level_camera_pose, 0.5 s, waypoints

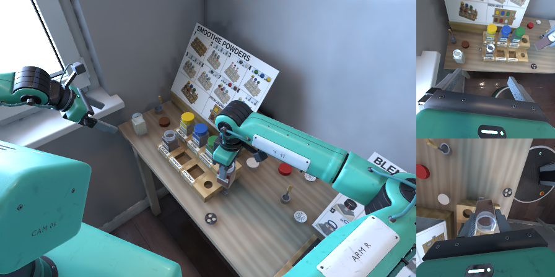R 71 654 455, 0 100 0, -52 0 -85, 45. L -293 557 571, 52 79 33, 53 0 -85, 110. Base. Camera 1624, 2 75 66, 100 -2 0
R518663364500600500448500415045 L427639393552579533553500415110 B500500500

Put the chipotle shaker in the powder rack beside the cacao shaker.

R496666380499600500431499428039
